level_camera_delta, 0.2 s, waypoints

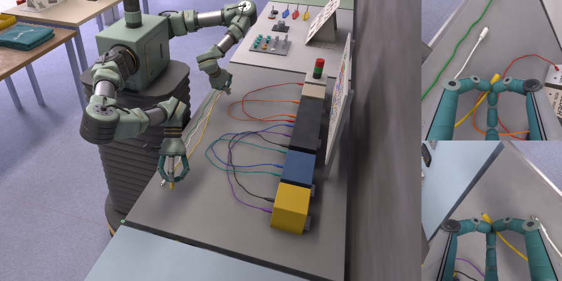R -120 829 818, -1 81 -59, 2 59 81, 4, tips 0 -10 131, 10 4 133, -9 4 133. L 83 829 1428, 40 81 43, 54 -59 60, 5, tips 0 9 131, 10 -5 132, -10 -4 132. Base. Camera 896, 0 62 78, 100 -1 0

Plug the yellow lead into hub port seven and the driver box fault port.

R521484501500487500496t500504498i489496492m512496490 L511484489500512500495t500499499i492503495m508503494 B500500500
